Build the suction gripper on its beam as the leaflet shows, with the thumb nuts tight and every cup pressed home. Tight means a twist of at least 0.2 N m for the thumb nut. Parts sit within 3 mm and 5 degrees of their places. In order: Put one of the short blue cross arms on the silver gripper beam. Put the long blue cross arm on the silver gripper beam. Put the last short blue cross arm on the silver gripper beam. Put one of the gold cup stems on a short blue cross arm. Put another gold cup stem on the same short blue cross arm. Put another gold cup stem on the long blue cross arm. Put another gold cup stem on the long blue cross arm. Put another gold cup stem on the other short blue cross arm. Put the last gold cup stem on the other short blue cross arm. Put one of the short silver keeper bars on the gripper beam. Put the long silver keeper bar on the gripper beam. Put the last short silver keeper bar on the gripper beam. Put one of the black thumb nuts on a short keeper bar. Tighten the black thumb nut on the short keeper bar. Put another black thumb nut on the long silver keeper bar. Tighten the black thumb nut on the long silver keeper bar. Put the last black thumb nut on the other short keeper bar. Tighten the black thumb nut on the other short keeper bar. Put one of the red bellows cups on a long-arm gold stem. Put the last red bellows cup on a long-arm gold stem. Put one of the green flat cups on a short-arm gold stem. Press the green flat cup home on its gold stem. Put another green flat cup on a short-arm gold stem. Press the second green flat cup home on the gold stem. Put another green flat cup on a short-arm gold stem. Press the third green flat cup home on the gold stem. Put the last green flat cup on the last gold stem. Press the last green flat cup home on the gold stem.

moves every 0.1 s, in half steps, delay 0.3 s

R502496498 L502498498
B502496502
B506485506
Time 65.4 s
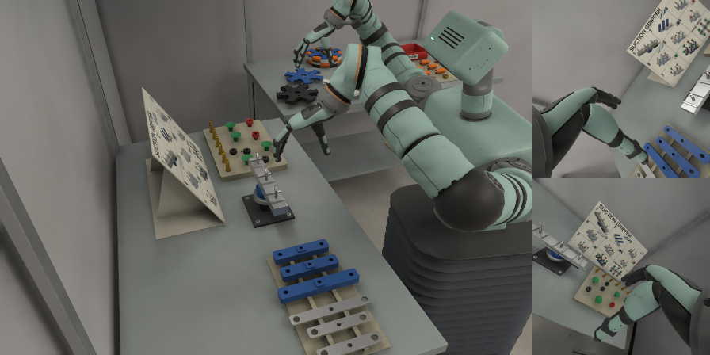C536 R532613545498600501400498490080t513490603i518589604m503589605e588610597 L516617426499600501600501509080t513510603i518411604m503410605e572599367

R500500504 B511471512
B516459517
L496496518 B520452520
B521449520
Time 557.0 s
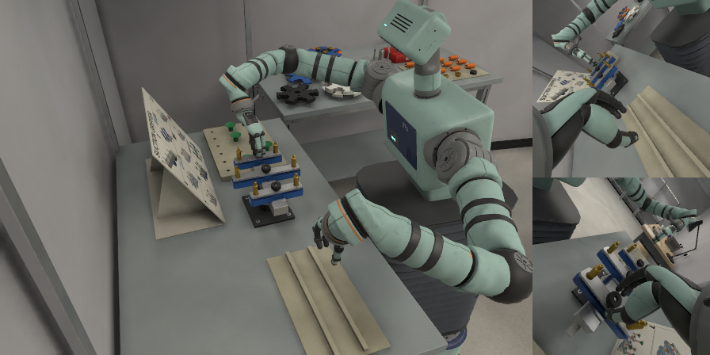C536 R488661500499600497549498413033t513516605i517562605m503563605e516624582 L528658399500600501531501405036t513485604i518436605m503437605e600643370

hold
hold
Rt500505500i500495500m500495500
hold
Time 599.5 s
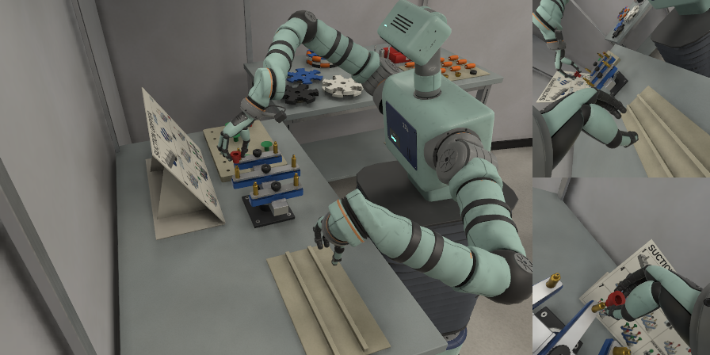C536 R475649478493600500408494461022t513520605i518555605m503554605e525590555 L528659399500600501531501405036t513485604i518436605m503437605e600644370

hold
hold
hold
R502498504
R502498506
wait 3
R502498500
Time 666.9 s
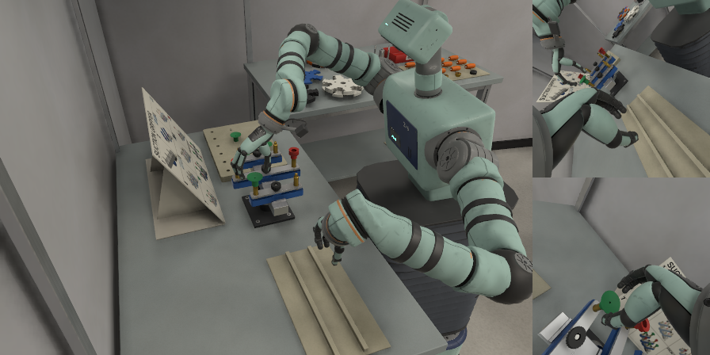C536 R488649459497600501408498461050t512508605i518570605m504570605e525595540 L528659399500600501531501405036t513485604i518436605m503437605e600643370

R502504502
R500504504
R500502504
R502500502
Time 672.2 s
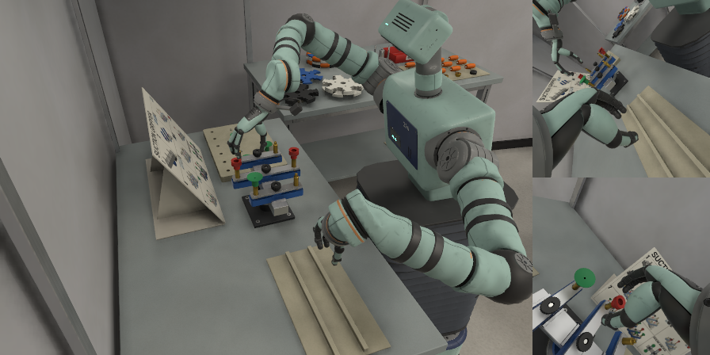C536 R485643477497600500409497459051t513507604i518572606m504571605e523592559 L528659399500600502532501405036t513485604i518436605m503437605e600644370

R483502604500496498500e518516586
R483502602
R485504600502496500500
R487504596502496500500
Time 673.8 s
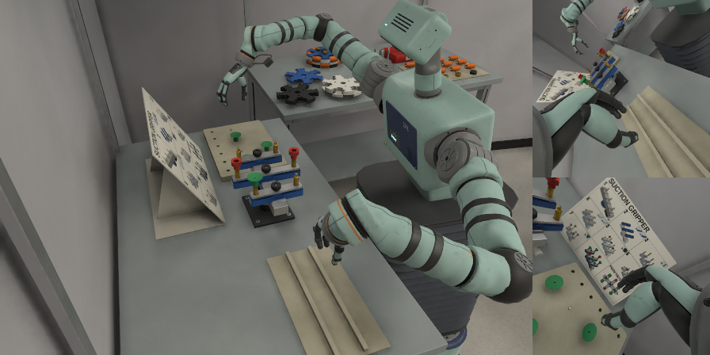C536 R468649566497600500415498448052t513507604i518572606m504571605e549610621 L528658400500600501531501405036t513485604i518436605m503437605e600644370

R500562508500498500500e496508500
R504562500
R504556498
R504550500
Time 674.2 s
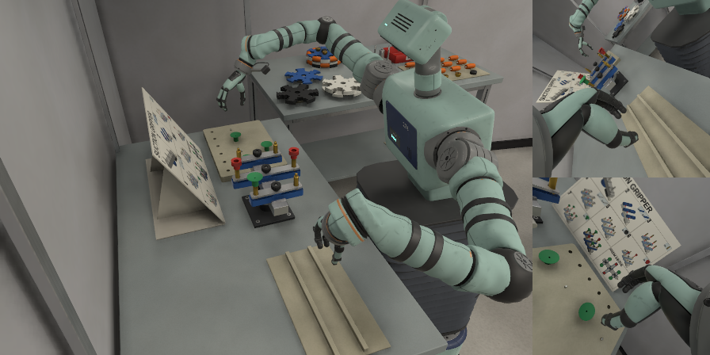C536 R466660573498600500415498448052t513507604i518572606m504571605e551613623 L528658400500600501532501405036t513485604i518436605m503437605e600644370

R504538500
R504528500
R502522500
R502522500
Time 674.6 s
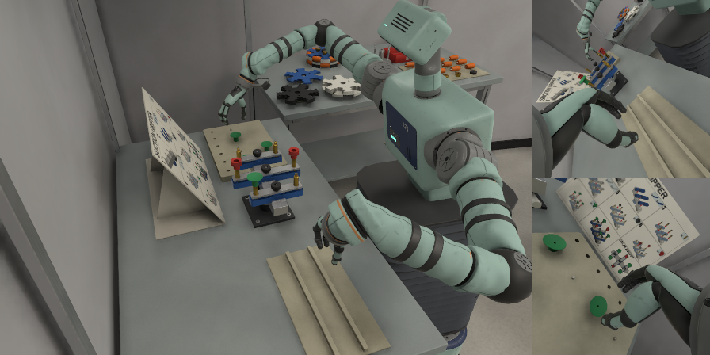C536 R467673573498600500415498447052t513507604i518572606m504571605e549615623 L528658400500600501531501405036t513485604i518436605m503437605e600644370

R500522500
R502520500
R502516502
R500512500
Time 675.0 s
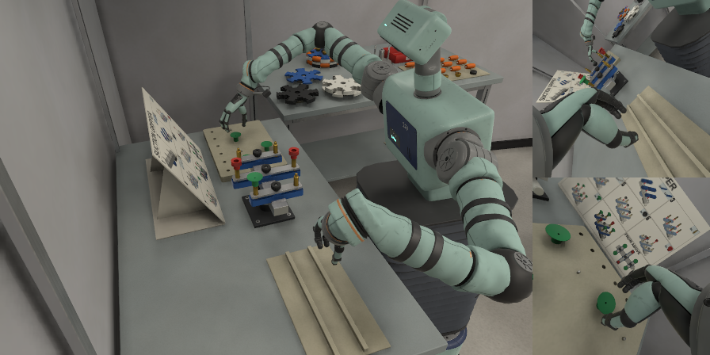C536 R467680573498600500415498447052t513507604i518572606m504571605e548617622 L528658400500600501531501405036t513485604i518436605m503437605e600644370

hold
hold
hold
hold
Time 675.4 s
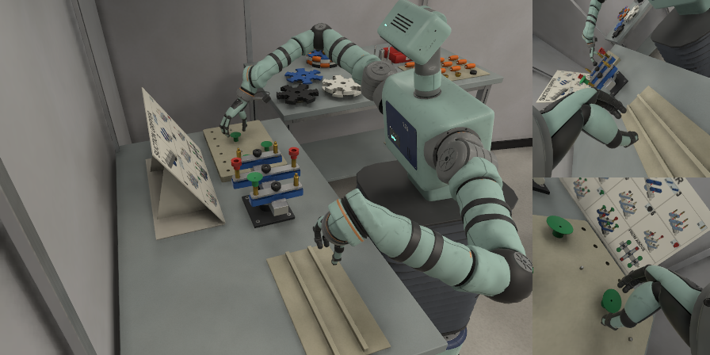C536 R466684573498600500415498447052t513507604i518572606m504571605e547618622 L528658400500600501531501405036t513485604i518436605m503437605e600644370

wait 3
R502498500
hold
hold
R502500498
R502502498
R500504498
R500504498
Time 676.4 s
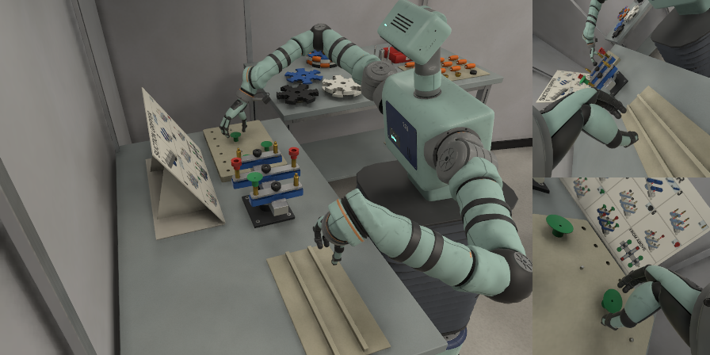C536 R466685573498600500415498447052t513507604i518572606m504571605e547618622 L528658400500600501531501405036t513485604i518436605m503437605e600644370

R502504496
R502502496
R500500498
hold
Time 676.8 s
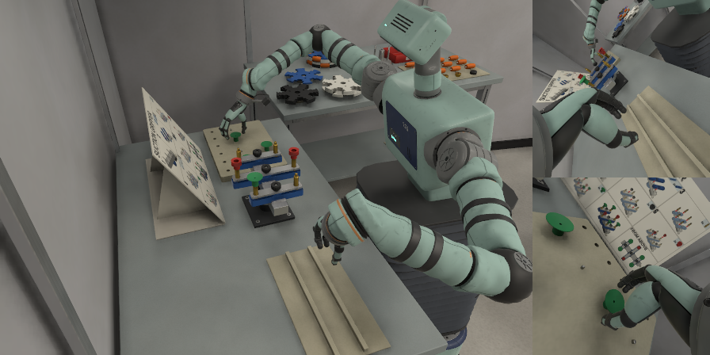C536 R466686573498600500415498447052t513507604i518572606m504571605e546618621 L528658400500600501531501405036t513485604i518436605m503437605e600644370

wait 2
Rt501509500i500494500m500496500
hold
Ri500495500
Ri500495500m500497500
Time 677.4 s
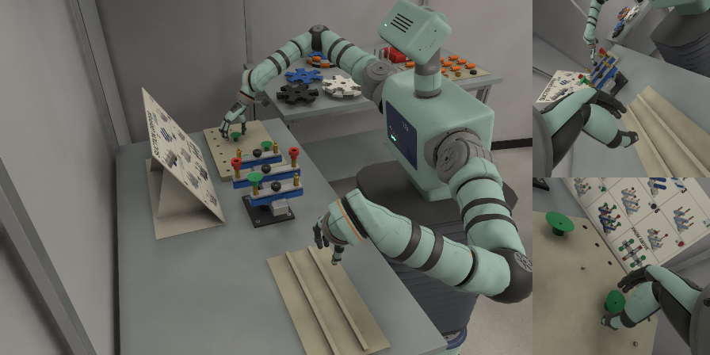C536 R466687572498600500415498447052t513507604i518572606m504571605e545619621 L528658400500600501531501405036t513485604i518436605m503437605e600644370

Ri500495500m500497500
Rm500497500
Rm500497500
Ri500497499m500497500
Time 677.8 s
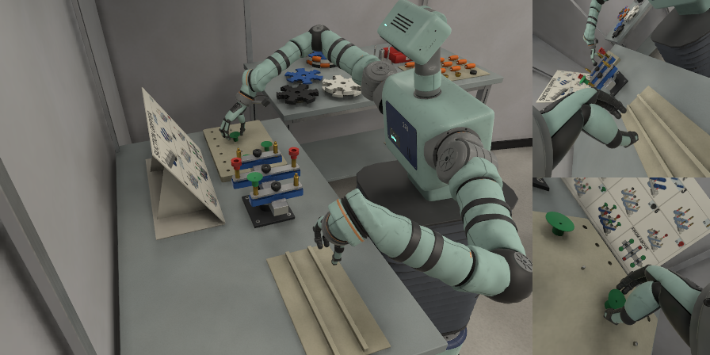C536 R466687572498600500415498447037t514516604i518564606m504567605e545619621 L528658400500600501531501405036t513485604i518436605m503437605e600644370

Rt500502500m500497500
Ri500497499
Rt501504500i499497500
Rt501505500m499497500
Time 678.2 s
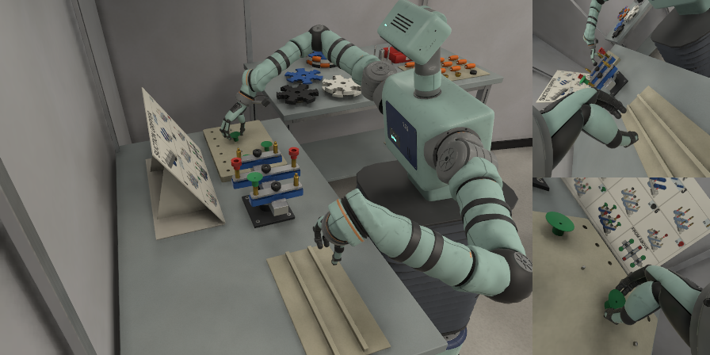C536 R466687572498600500415498447034t514515605i518562605m504563605e545619621 L528658400500600501531501405036t513485604i518436605m503437605e600644370

Rt501506499
R504492502t500505499i500498500m499497500
R504486502m500497500
R502482500
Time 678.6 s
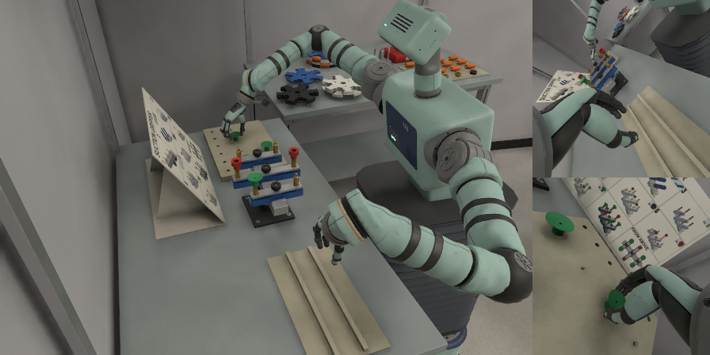C536 R466687572498600500415498447033t514516605i517561605m503562605e545619621 L528658400500600501531501405036t513485604i518436605m503437605e600644370

R502478500t499498501i501501500m501501500
R502472500t499496501
R502462500
R502448498
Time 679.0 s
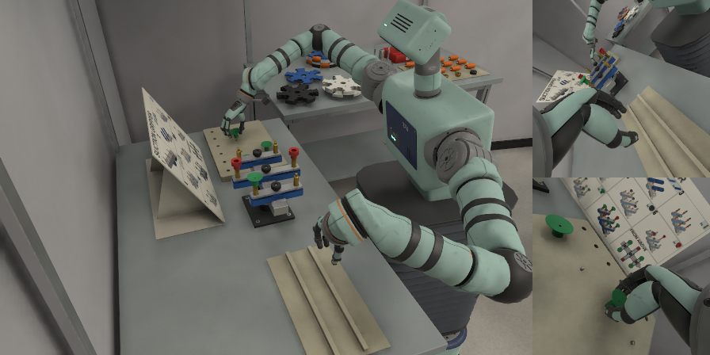C536 R466684572498600500415498447026t514520604i517559605m503559606e546618622 L528658400500600501531501405036t513485604i518436605m503437605e600644370

R504438500
R502426500
R502418500
R502410500e504476494
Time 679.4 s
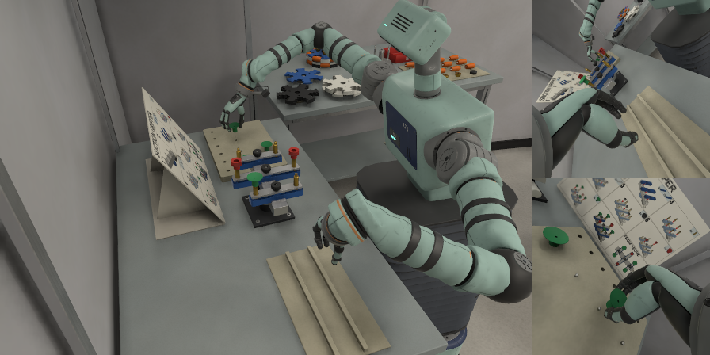C536 R466677572498600500415498447032t513516605i518561605m504561606e548616622 L528658400500600501531501405036t513485604i518436605m503437605e600644370

R506408496
R513412480
R521420461
R528436441500502502500
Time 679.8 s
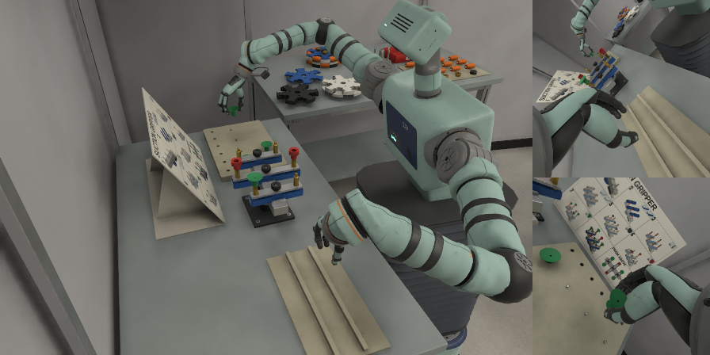C536 R466657572497600500415498447032t513516605i518561605m504561606e550611622 L528658400500600501531501405036t513485604i518436605m503437605e600644370

R536456425498506504500
R540478415
R544492409500504502500
R546496405500504502500e471476467
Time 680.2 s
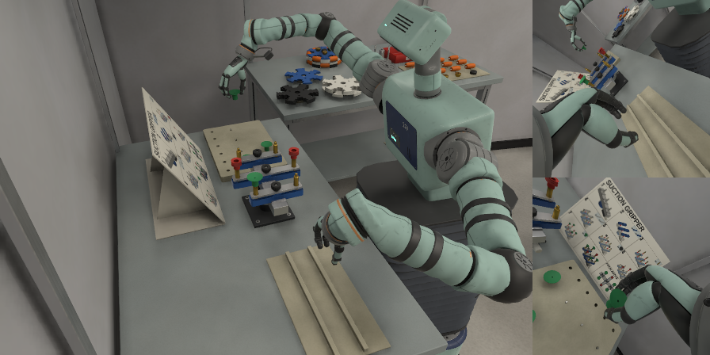C536 R470643564497600500415497448032t513516605i518561605m504561606e549608620 L528658400500600501531501405036t513485604i518436605m503437605e600644370

R547496403498504504500e469472459
R546496405
R544496407498502502500
R544498409498504502500
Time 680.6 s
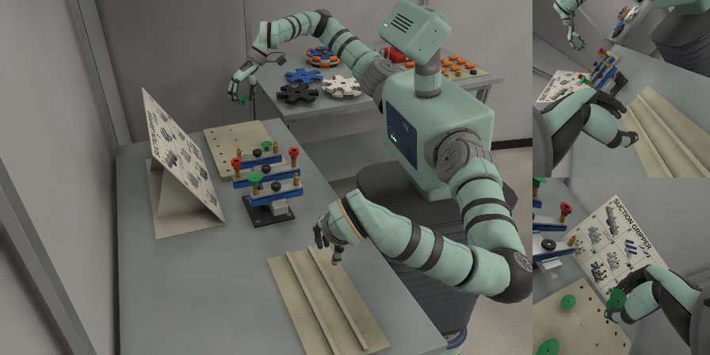C536 R479640544494600501413495451032t513516605i518561605m504561606e545603614 L528659400500600501531501405036t513485604i518436605m503437605e600644370

R546498411498504502500
R546498411498504502500
R546498411498504502500
R546498411498502502500
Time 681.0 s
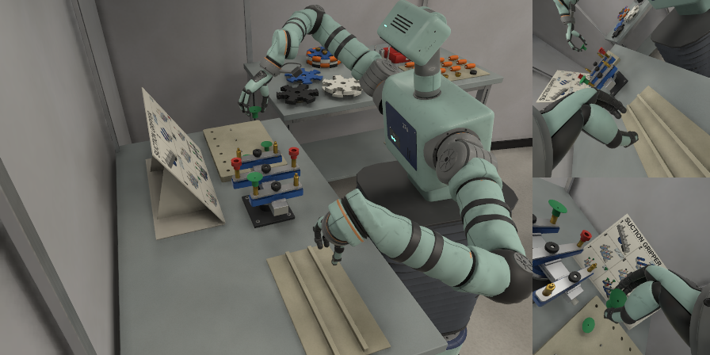C536 R488640523492600500411493454032t513516605i518561605m504561606e537597603 L528658399500600501531501405036t513485604i518436605m503437605e600644370

R548498411498502504500
R546496409498504504500e493464402
R544494407498504502500
R542496411498504502500
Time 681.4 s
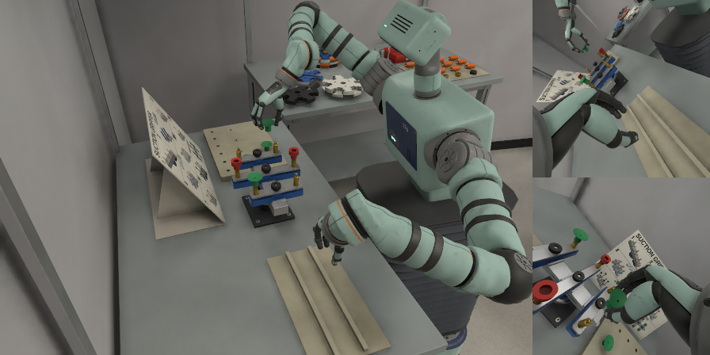C536 R499640500490600500410491457032t513516605i518561605m504561606e530588580 L528659399500600501531501405036t513485604i518436605m503437605e600644370

R542500417
R536502429496502502500
R530504441496502504500
R521514463
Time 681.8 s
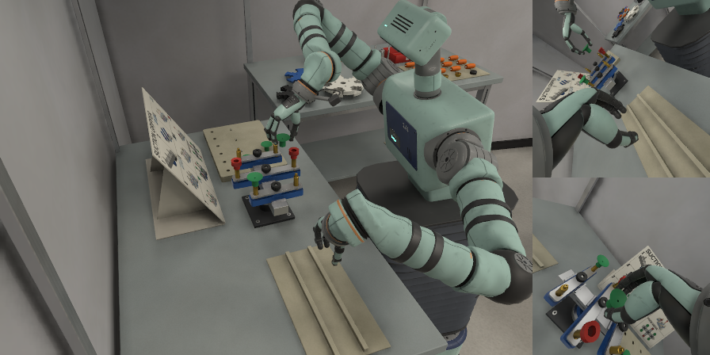C536 R509640479488599500409489460032t513516605i518561605m504561606e531582558 L528659399500600501531501405036t513485604i518436605m503437605e600644370

R512524484
R506524496
R502520500
R502514502
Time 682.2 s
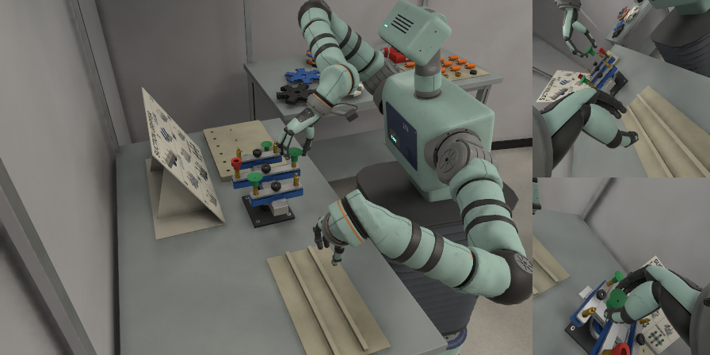C536 R514643467486599499409487461032t513516605i518561605m504561606e533582547 L528659399500600501531501405036t513485604i518436605m503437605e600644370

R502508502500500500500
R502504502
hold
hold
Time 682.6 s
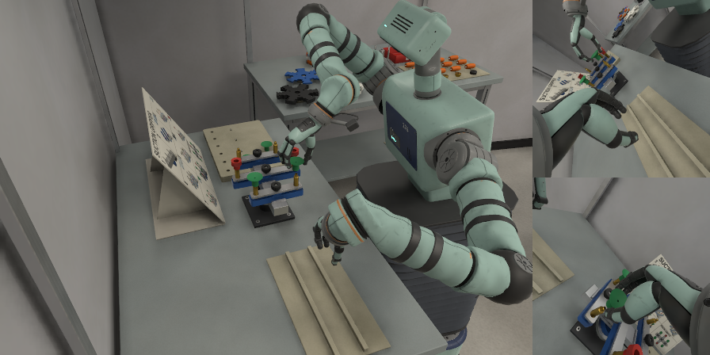C536 R514648467487599499409487461032t513516605i518561605m504561606e532583545 L528659399500600501531501405036t513485604i518436605m503437605e600644370

R502496504
hold
hold
hold
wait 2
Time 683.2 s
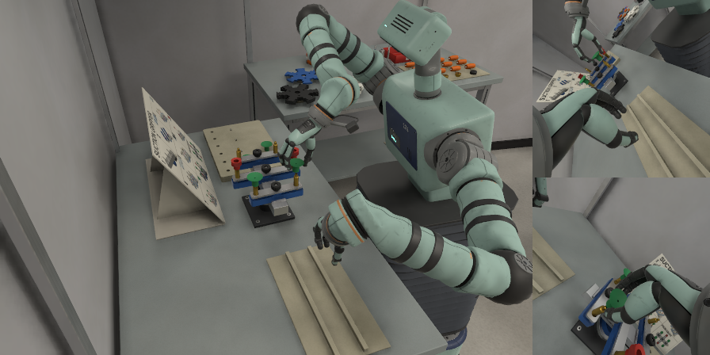C536 R515648467487599499409487461032t513516605i518561605m504561606e532583545 L528659399500600501531501405036t513485604i518436605m503437605e600644370

R502498504
hold
R502496504
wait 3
R502498502
R502500504500500498500
R502502504
R502502504498500498500
R502502504498500496500
hold
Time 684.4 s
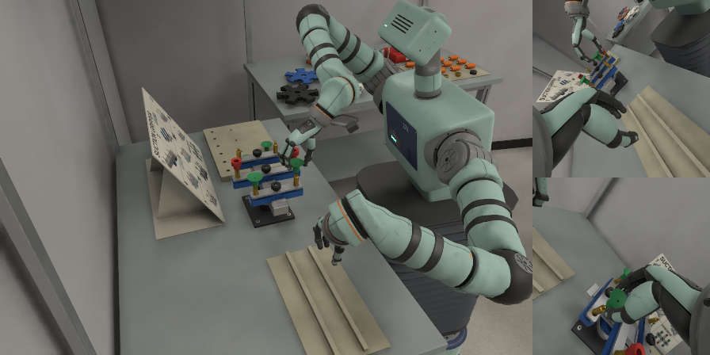C536 R515648467487599499409488461032t513516605i518561605m504561606e532584546 L528659399500600501531501405036t513485604i518436605m503437605e600644370

R502500504498500498500
hold
R502498502500500498500
R502498502
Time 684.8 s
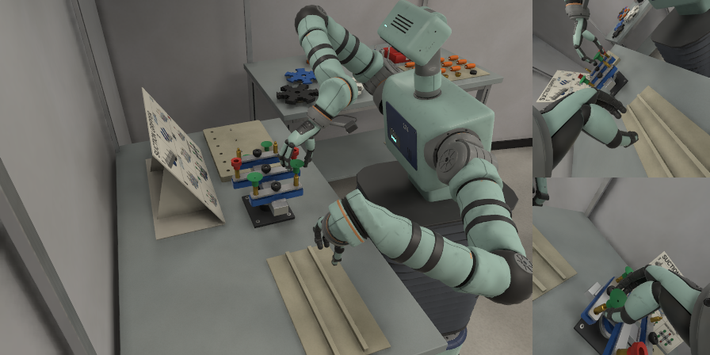C536 R515649467489599498408489461032t513516605i518561605m504561606e531584546 L528659399500600501531501405036t513485604i518436605m503437605e600644370

hold
hold
hold
R502500502
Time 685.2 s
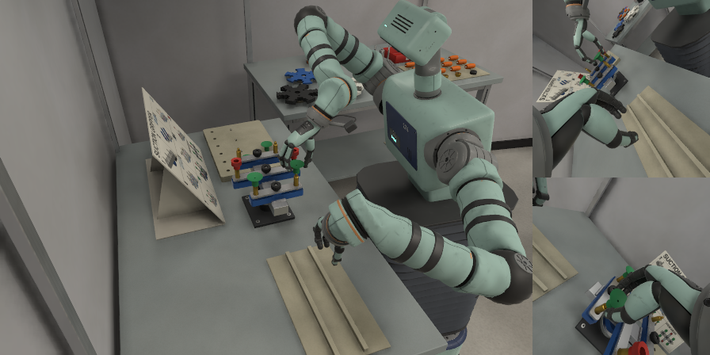C536 R515650467491600498408491461032t513516605i518561605m504561606e530585547 L528659399500600501531501405036t513485604i518436605m503437605e600644370

R500502502
R500502502
R502502502
R502502504
R502502504
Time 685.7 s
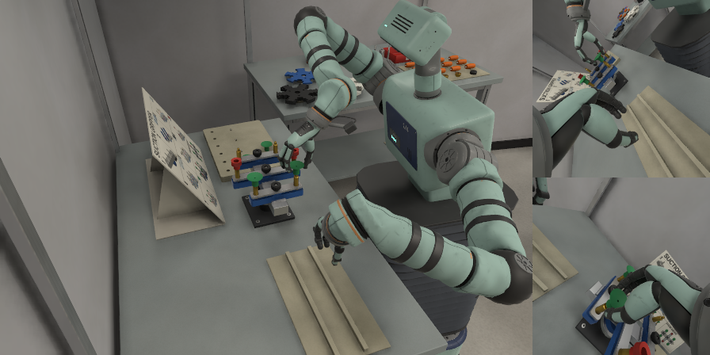C536 R515651467491600498408491461032t513516605i518561605m504561606e530585546 L528659399500600501531501405036t513485604i518436605m503437605e600644370

R502500502
R502500502
hold
hold
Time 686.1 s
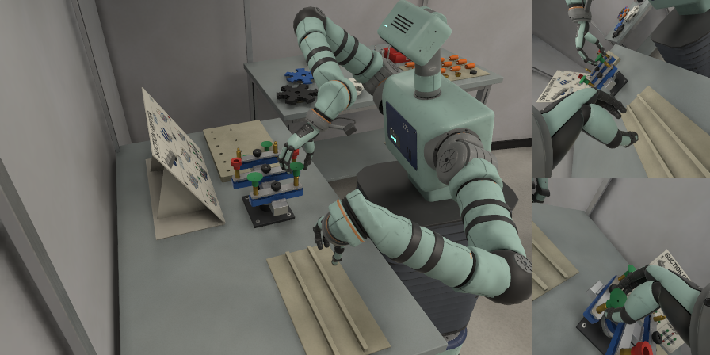C536 R515652467491600498408491461032t513516605i518561605m504561606e530585546 L528659399500600501531501405036t513485604i518436605m503437605e600644370

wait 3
Rt499496500i500505500m500505500
Rt499491500i500511500m500510500
hold
hold
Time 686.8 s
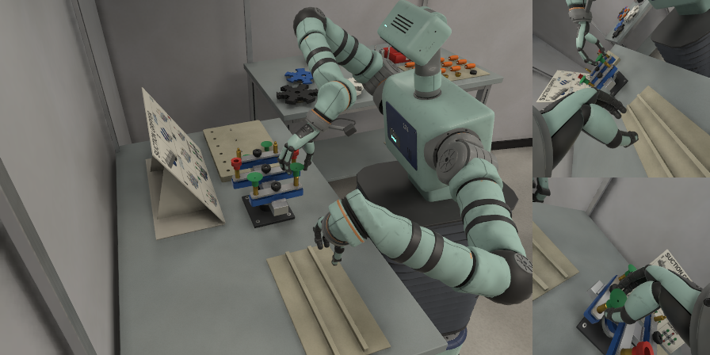C536 R515652467491600498408491461033t513516605i518561605m504562606e530586546 L528659399500600501531501405036t513485604i518436605m503437605e600644370

hold
hold
hold
hold
hold
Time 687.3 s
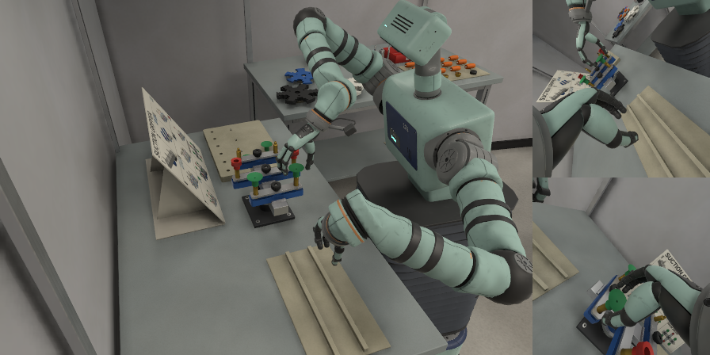C536 R515652467491600498408491461051t512507605i518572605m503571606e530586546 L528659399500600501531501405036t513485604i518436605m503437605e600644370

R502496502
R502492504500500498500
R502488504502500496500
R502486504504500494500
R502484504504500494500
R500484504502500494500
R500486504502500496500
